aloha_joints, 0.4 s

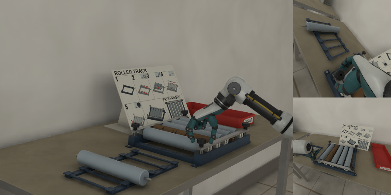R joints 14 12 107 19 -84 -8, 502 -261 92, 0 0 -100, 97 24 0, 47, tips 15 16 124, 23 78 125, 6 78 125, -10 41 64, -22 40 58. Torso joints 430. Base. Camera 101 1214 532, 38 -90 -19, -92 -40 5
[0.253, 0.205, 1.859, 0.334, -1.460, -0.148, 0.49, 0.015, 0.016, 0.124, 0.023, 0.078, 0.125, 0.006, 0.078, 0.125, -0.010, 0.041, 0.064, -0.022, 0.040, 0.058, 0.430, 0.000, 0.000, 0.000]

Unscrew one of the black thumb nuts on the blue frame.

[0.266, -0.043, 1.790, -0.295, -1.452, 0.365, 0.49, 0.015, 0.015, 0.124, 0.024, 0.078, 0.125, 0.006, 0.078, 0.125, -0.010, 0.040, 0.066, -0.021, 0.040, 0.059, 0.430, 0.000, 0.000, 0.000]
